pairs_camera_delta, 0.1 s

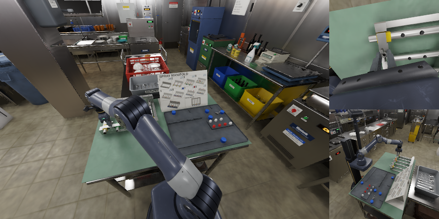R -360 91 720, 0 72 69, -37 -64 67, 17. Base. Camera 656, 0 -72 -69

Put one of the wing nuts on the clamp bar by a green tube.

position x=+0 y=+2 z=+3 rotation rx=+0.0 ry=+0.0 rz=+0.0 grip=-17 | base forward=+0 left=+0 turn_left=+0.0
